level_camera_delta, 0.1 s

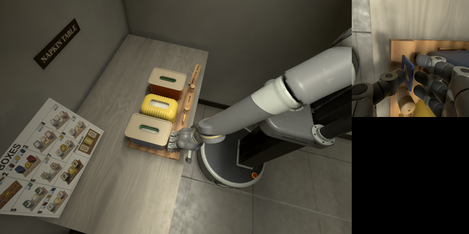R 59 753 249, -36 93 9, -91 -37 20, 14, tips 0 -20 175, 30 18 178, 0 17 178, -30 17 178. Base. Camera 836, 6 88 48, 100 -7 0

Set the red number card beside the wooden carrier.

R505473503500500499506t500497500i500503500m500503500r500503500 B500500500
